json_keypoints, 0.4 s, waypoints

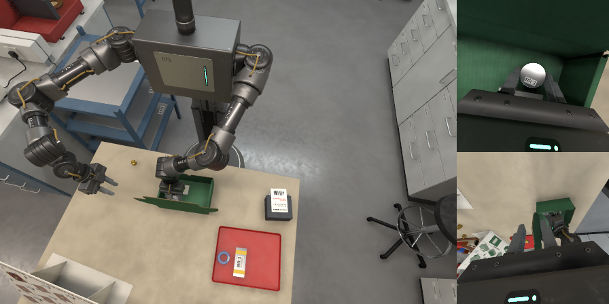R 555 -241 1118, 4 41 -91, -99 -9 -8, 30. L 496 -47 878, 34 1 -94, 3 -100 0, 49. Base. Camera 755 279 2036, -44 -8 -89, -19 98 0
{"right": {"points": [550.0, -290.2, 1227.6, 579.8, -239.0, 1120.2, 529.7, -243.5, 1116.0]}, "left": {"points": [454.8, -48.3, 991.1, 496.9, -81.3, 878.3, 494.8, -12.7, 878.3]}, "base": [0.0, 0.0, 0.000]}

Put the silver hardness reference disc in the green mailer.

{"right": {"points": [549.8, -290.2, 1227.8, 579.6, -239.1, 1120.4, 529.6, -243.6, 1116.2]}, "left": {"points": [454.3, -47.8, 992.3, 496.7, -88.6, 879.6, 494.1, -4.5, 879.6]}}
